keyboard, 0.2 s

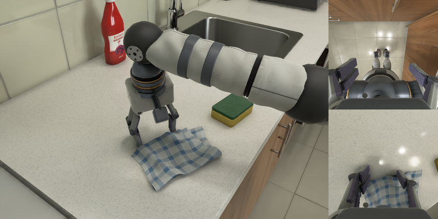R -20 423 499, 5 98 19, 95 -11 29, 70. L 495 239 163, 0 100 0, -82 0 58, 120. Camera 456, 0 59 81, 100 0 0

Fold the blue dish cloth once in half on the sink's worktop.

R> d1 s2 e2 j1
